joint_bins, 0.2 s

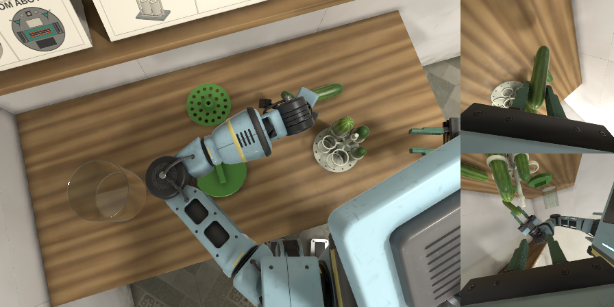R joints 57 64 -47 128 135 -35 -66, 378 -104 269, 7 99 -14, -100 7 0, 38. L joints 90 48 -70 121 65 -76 -50, 493 150 185, 38 -28 -88, 77 -43 48, 31. Torso joints 455. Base. Camera 184 353 1118, 19 0 -98, 0 -100 0

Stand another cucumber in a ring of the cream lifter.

128 128 128 128 128 128 128 87 120 130 144 131 155 137 163 58 128 128 128 128
